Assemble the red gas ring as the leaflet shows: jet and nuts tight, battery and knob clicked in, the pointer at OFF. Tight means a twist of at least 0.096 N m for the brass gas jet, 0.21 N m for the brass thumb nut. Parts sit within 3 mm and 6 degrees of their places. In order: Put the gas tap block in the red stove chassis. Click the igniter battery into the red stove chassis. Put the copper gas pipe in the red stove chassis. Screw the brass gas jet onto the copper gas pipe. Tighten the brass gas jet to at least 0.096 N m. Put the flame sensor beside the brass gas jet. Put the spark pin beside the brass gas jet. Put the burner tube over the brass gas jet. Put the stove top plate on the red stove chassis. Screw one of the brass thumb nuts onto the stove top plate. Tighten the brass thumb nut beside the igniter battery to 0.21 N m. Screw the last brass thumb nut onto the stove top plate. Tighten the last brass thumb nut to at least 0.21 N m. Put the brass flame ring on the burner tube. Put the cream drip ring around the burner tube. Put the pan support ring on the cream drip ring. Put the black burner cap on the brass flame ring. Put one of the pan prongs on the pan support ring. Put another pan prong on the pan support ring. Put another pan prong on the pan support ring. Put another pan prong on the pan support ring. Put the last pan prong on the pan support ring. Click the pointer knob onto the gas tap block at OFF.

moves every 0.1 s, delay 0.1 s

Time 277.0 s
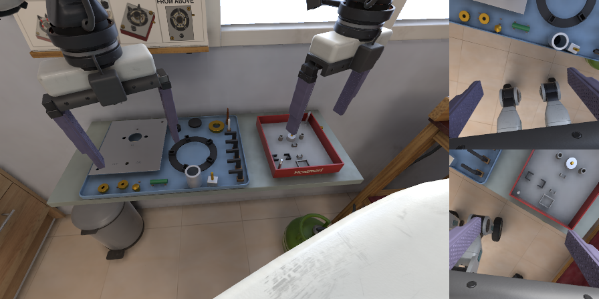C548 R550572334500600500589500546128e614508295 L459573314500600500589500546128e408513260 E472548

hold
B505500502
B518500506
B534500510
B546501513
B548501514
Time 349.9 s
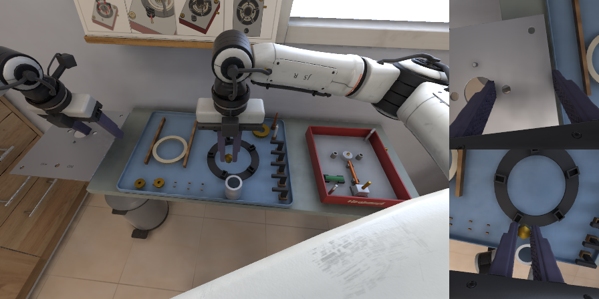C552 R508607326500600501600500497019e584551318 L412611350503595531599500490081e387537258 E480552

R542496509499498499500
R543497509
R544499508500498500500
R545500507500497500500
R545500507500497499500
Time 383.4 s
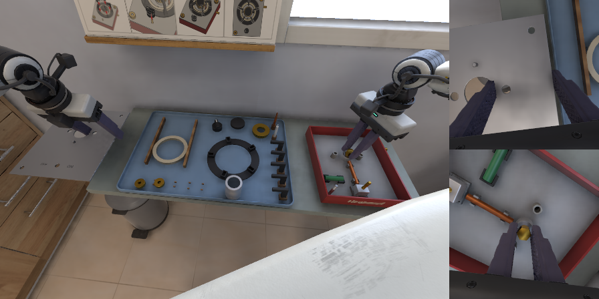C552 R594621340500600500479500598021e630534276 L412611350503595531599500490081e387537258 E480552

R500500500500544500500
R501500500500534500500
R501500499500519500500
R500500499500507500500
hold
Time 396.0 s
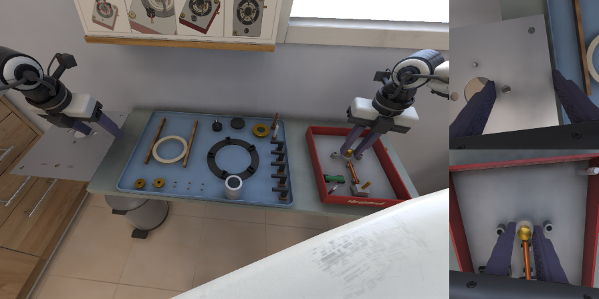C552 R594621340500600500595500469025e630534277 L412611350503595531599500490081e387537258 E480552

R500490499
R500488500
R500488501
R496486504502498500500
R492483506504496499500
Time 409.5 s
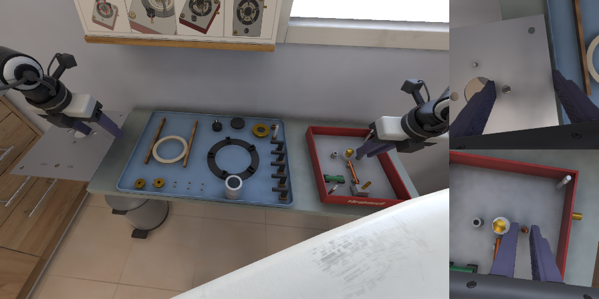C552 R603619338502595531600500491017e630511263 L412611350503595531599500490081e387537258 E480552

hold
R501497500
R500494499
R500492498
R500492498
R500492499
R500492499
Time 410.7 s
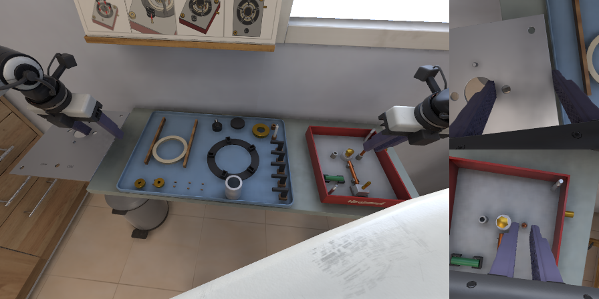C552 R603610337503595531600500491017e628505259 L412611350503595531599500490081e387537258 E480552

R500487498
R500492499
R500498499
hold
hold
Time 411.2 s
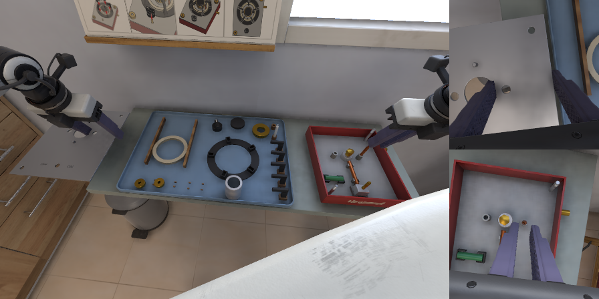C552 R603605335503595531600500491017e628502256 L412611350503595531599500490081e387537258 E480552

R480500507
R459500513
R451501515
R452500516
R455500515500500500500
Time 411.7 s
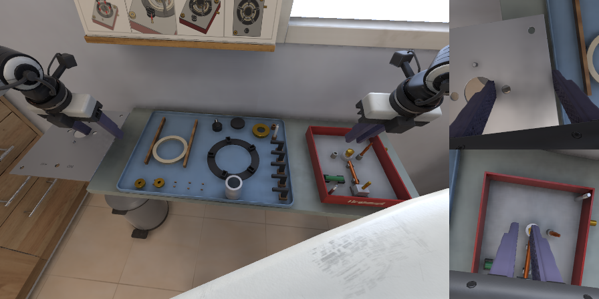C552 R586605341503595531600500491017e629511265 L412611350503595531599500490081e387536258 E480552

R458500513
R459501513e487585535
R456501514
R451499515
R450500514
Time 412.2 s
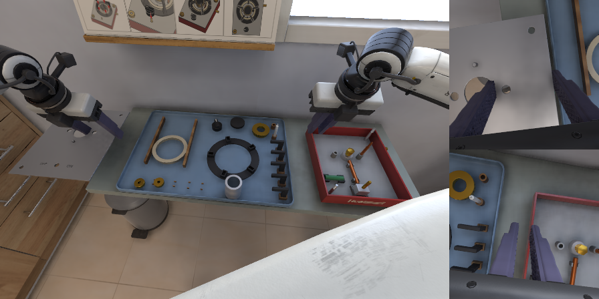C552 R562605349502595531600500491017e624550285 L412610350503595531599500490081e387536258 E480552

R458503512
R471508510
R479512509
R482513509
R487509507
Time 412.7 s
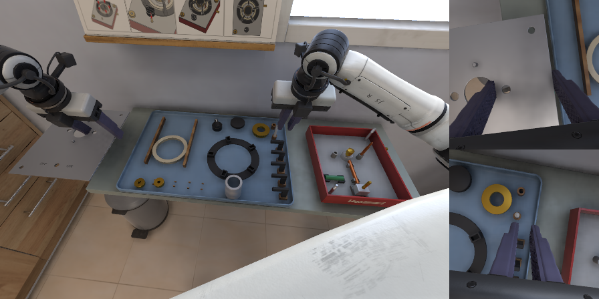C552 R543609356503595531600500491017e604568301 L412610350503595531599500490081e387536258 E480552

R494504503
hold
hold
R501501500
R501507502
R501513504
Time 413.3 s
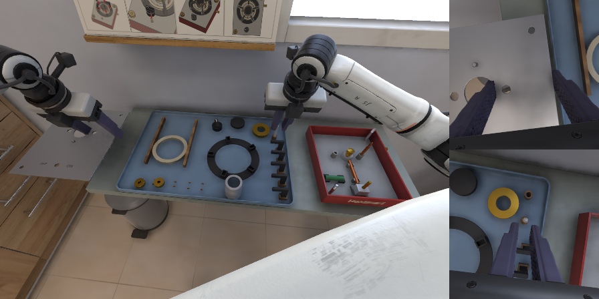C552 R542610357503595531600500491017e603569301 L412610350503595531599500490081e387536258 E480552

R501516505
R501516505
R501516504
R500514504
R500509503
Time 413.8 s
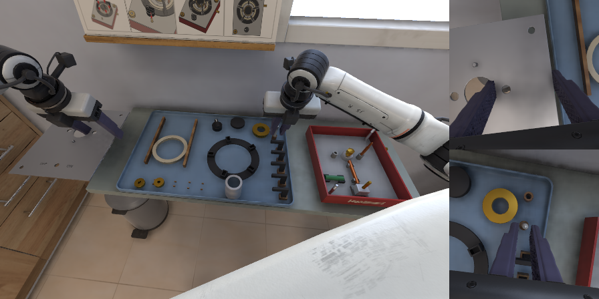C552 R542619359503595531600500491017e603571300 L412610350503595531599500490081e387536258 E480552

hold
hold
hold
R501499499500500500495
hold
R500500500
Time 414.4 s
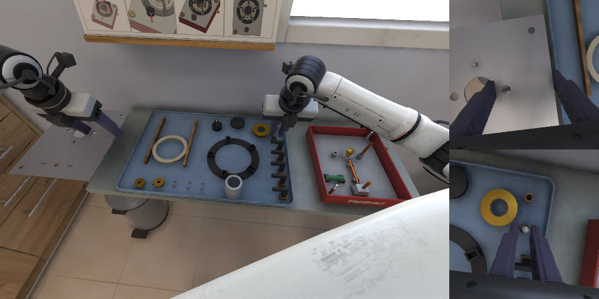C552 R542621360503595531600500491017e603571300 L412610350503595531599500490081e387536258 E480552

hold
R500500500500500500496
hold
R500500500500500500497
hold
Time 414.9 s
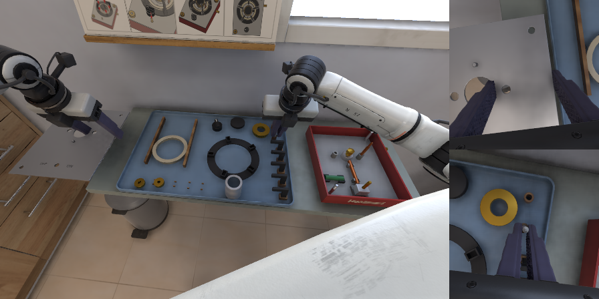C552 R542621360503595531600500491008e603571300 L412610350503595531599500490081e387536258 E480552

hold
hold
hold
hold
R501494499
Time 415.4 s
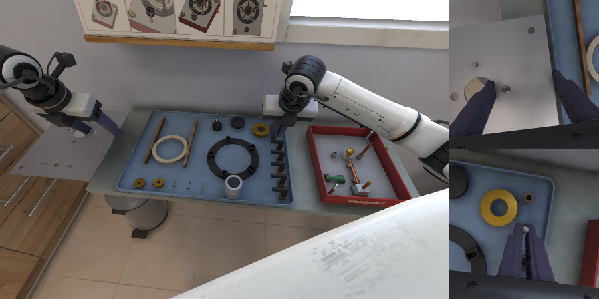C552 R542621360503595531600500491006e602571300 L412610350503595531599500490081e387536258 E480552

R501489499
R500487500
R500486500
R502484499
R503481497
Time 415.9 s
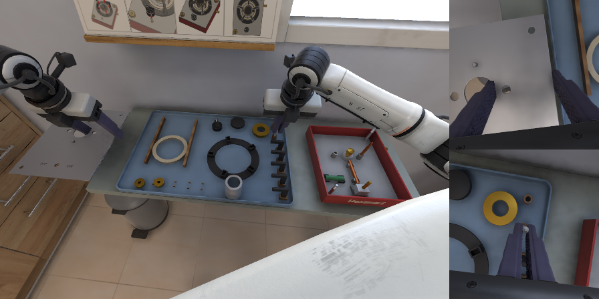C552 R542616360503595531600500491006e603570301 L412610350503595531599500490081e387536258 E480552

R504479497
R507481495
R520487490
R533494485
R539498482
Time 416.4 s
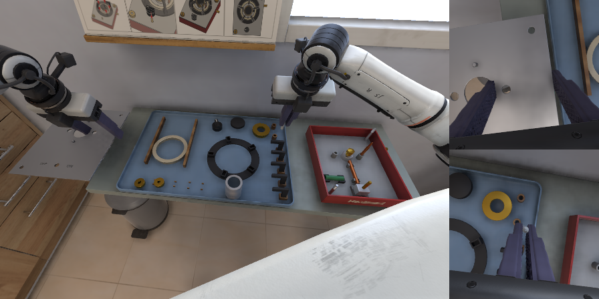C552 R549606356503595531600500491006e611563297 L412611350503595531599500490081e387536258 E480552

R540499482
R539498482
R538498483
R535500484
R531503485e514433471
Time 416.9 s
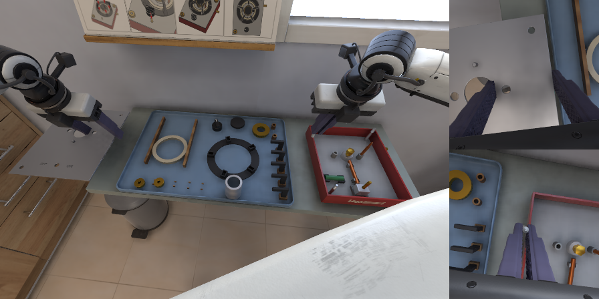C552 R570605346503595531600500491006e629538278 L412610350503595531599500490081e387536258 E480552

R530505484
R529505485
R520507491
R509510497
R504512499
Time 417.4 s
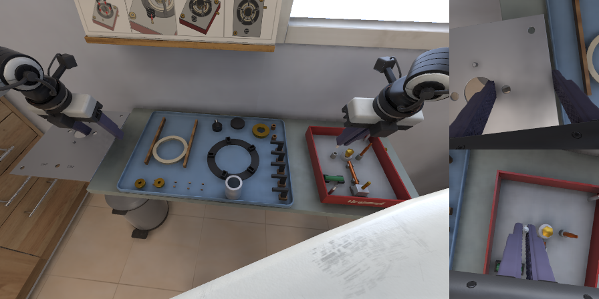C552 R583609340503595531600500491006e630516269 L412611350503595531599500490081e387537258 E480552

R503512499
hold
R500502500
R500500500
hold
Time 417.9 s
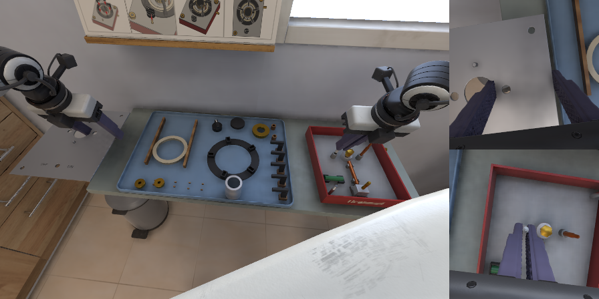C552 R584613340503595531600500491006e630517270 L412611350503595531599500490081e387537258 E480552

hold
R500501500
R500502500
R500502499
R500502499
R500503500
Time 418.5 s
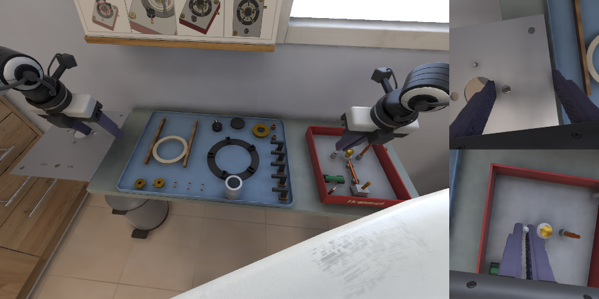C552 R584614339503595531600500491006e630517270 L412611350503595531599500490081e387537258 E480552

R500504500
R500503500
R500504500
hold
hold
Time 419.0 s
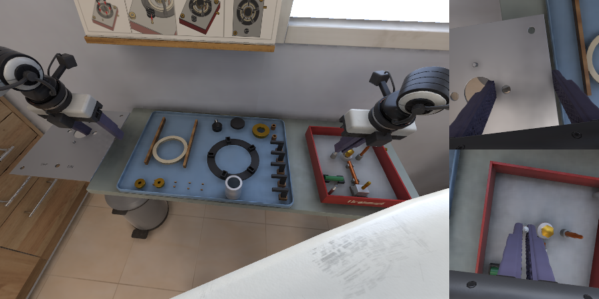C552 R584616339503595531600500491006e630518271 L412611350503595531599500490081e387537258 E480552

R500500500
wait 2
R500502500
R500504500
R500505500
R500506500
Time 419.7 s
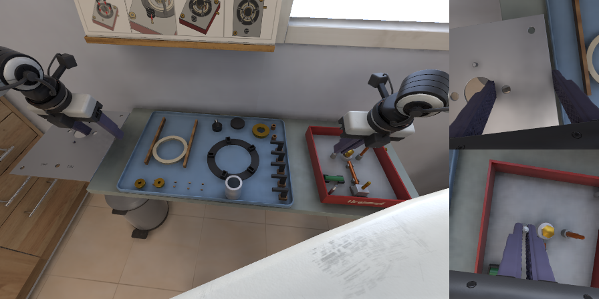C552 R584617339503595531600500491006e630519271 L412611350503595531599500490081e387537258 E480552

R500506500
R500505500
R500503500
hold
hold
